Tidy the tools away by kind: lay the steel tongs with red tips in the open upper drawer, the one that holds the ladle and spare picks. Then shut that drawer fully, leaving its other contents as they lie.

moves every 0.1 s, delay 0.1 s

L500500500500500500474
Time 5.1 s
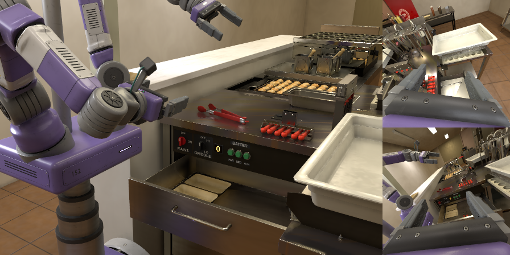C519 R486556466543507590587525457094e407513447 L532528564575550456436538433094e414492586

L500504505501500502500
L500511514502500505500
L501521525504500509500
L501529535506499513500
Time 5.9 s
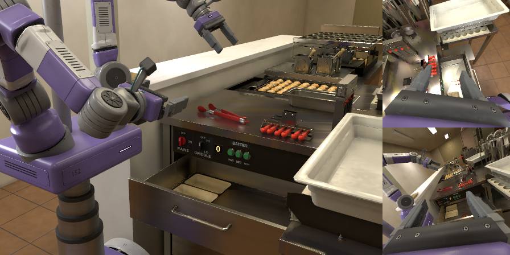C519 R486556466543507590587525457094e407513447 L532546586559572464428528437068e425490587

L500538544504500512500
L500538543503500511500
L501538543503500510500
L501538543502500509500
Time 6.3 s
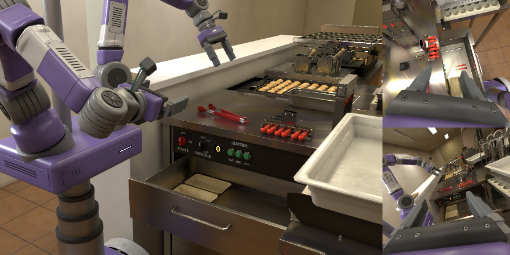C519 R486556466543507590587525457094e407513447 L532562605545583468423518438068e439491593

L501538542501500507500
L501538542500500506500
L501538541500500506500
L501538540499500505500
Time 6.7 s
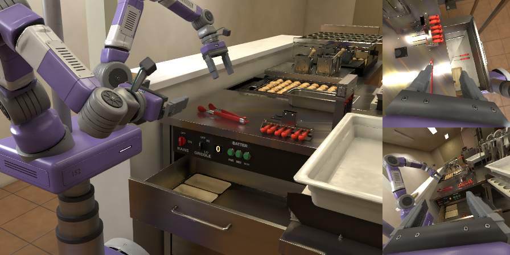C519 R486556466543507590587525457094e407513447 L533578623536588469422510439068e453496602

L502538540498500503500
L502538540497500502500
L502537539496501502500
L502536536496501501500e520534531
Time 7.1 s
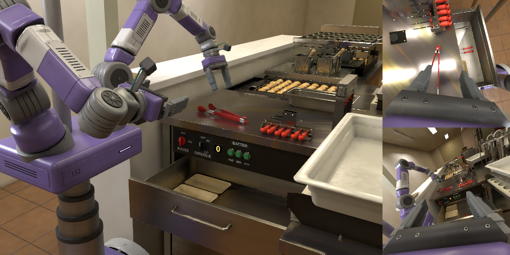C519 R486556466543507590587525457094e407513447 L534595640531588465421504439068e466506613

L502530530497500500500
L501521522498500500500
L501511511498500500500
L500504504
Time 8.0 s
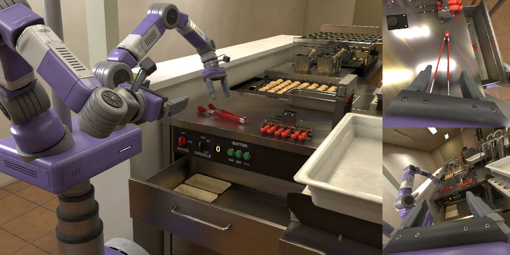C519 R486556466543507590587525457094e407513447 L534607652530587460420500439068e474521625

L508515495500498500500
L511524492500498500500
L512529490500498500500
L510528491
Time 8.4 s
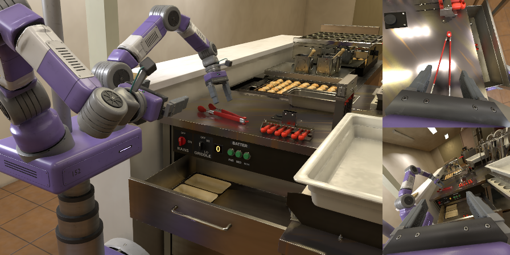C519 R486556466543507590587525457094e407513447 L537612650531587461422500438068e476523625

L507524493501499500460
L505520495501500500460
L503516496500500500460
L502509498
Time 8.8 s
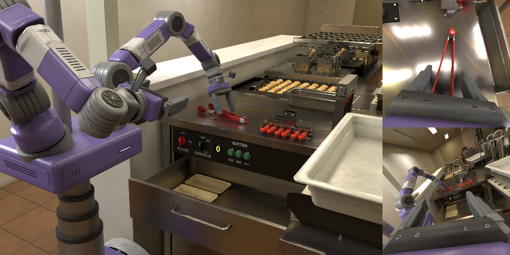C519 R486556466543507590587525457094e407513447 L541623647531587461422500437068e480528626

L500503499500500500460
L500500500500500500460
L500500500500500500490
L500500500500500500490
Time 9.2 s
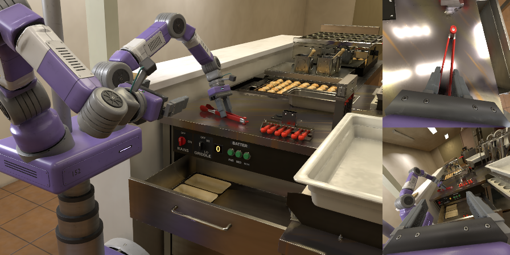C519 R486556466543507590587525457094e407513447 L541626646531587461423500437029e480530627

L500500500500500500492
L500500500500500500493
L500500500500500500490
L499499500500500500492
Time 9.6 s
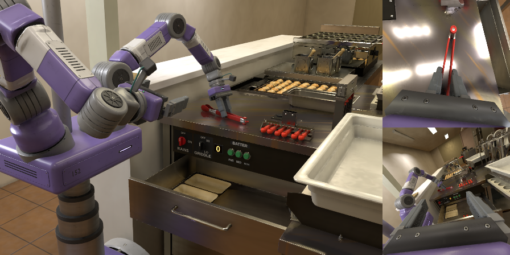C519 R486556466543507590587525457094e407513447 L541626646531587461423500437016e480530627

L499499500500500500494
L500500500500500500492
L501500500500500500494
L500500500500500500494
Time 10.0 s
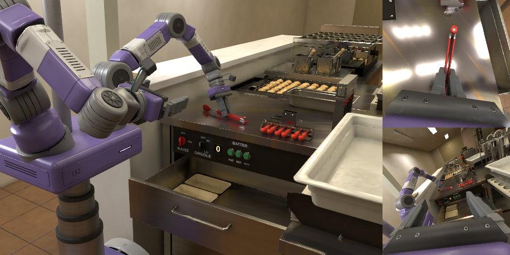C519 R486556466543507590587525457094e407513447 L541626646531587461422500437012e480529627

L500498500500500500494
L500490500
L500479499
L501468495
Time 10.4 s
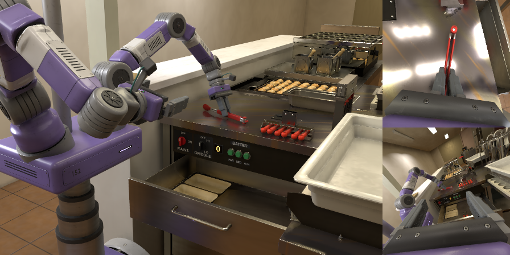C519 R486556466543507590587525457094e407513447 L541624646531587461423500437012e480529626

L501460491
L502463489
L502472489
L501485493
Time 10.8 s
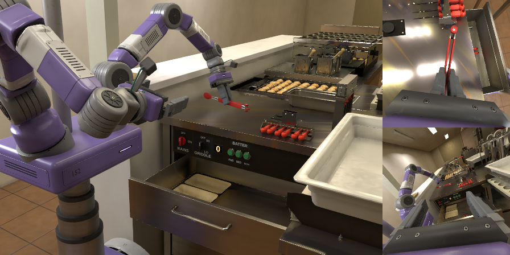C519 R486556466543507590587525457094e407513447 L542609643531587462423500437012e476520621

hold
hold
hold
L502497491499496498500
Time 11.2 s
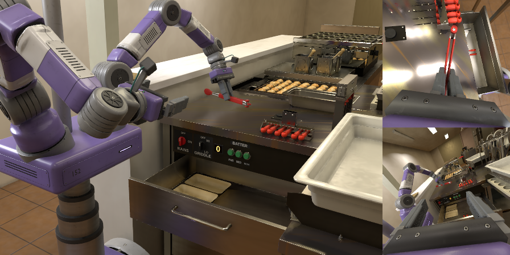C519 R486556466543507590587525457094e407513447 L542606641531587461422500437012e475518620

L504493481498492497500
L506489469498489496500
L507487460497486495500
L509487455496483495500
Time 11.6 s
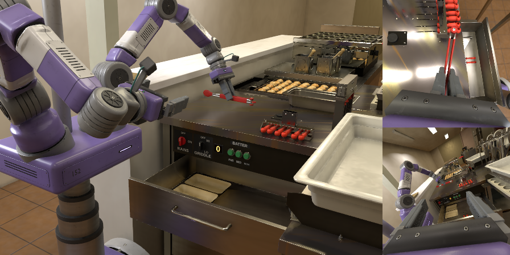C519 R486556466543507590587525457094e407513447 L544602632540584464431502427012e472512616

L510489453496482495500
L510492453497481496500
L510495453498481497500
L511498453498481498500
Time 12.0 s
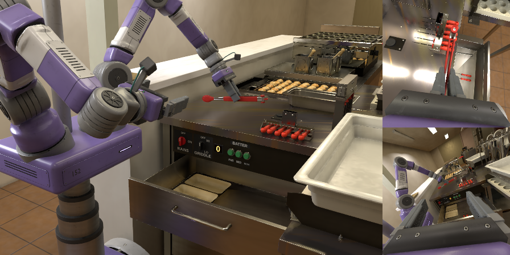C519 R486556466543507590587525457094e407513447 L548599612555579473454501411012e465503608

L511502453498481499500
L511505454499481501500
L512508454499481502500
L513510454499481502500
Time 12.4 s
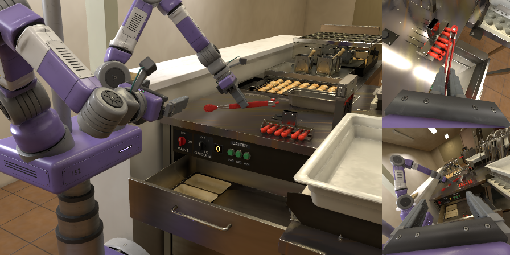C519 R486556466543507590587525457094e407513447 L553600592561578488481499402012e464500602

L513513455500481503500
L513516456500481505500
L513519456500482506500
L512521458500483506500
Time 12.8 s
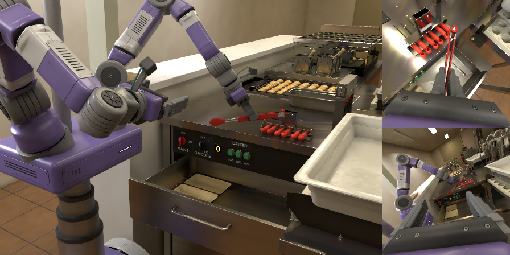C519 R486556466543507590587525457094e407513447 L559606572557582504510498400012e476505597

L511521461500484506500
L508517470500487505500
L506511480500492504500
L503505491
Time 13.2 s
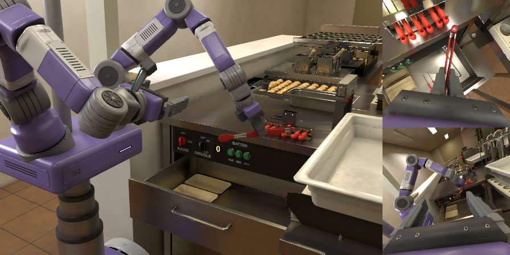C519 R486556466543507590587526457094e407513447 L563614557548586516531500405012e491515587

L501501497500499500500
hold
hold
hold
hold
